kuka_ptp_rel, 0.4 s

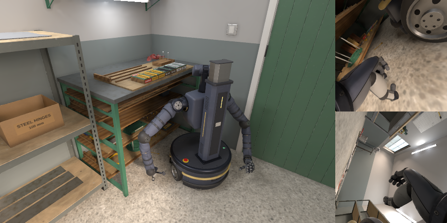R joints -27 38 -94 50 137 -79 95, -332 -188 228, -13 99 8, -89 -15 43, 45, tips 15 17 124, 21 77 125, 4 77 125, -12 78 122, -27 80 109. L joints -26 61 -68 71 61 45 -20, 67 409 37, 12 1 -99, -83 55 -10, 28, tips 16 -17 107, 16 -77 108, 6 -43 74, -10 -41 66, -22 -39 60. Torso joints 191. Base. Camera -1069 830 1314, 80 -38 -46, -42 -91 1

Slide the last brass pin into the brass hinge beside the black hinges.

R: GRIP(45.3)
L: PTP_REL {A1 8.82, A2 2.08, A3 4.23, A4 5.25, A5 -1.70, A6 -11.40, A7 -0.88}
L: GRIP(28.0)
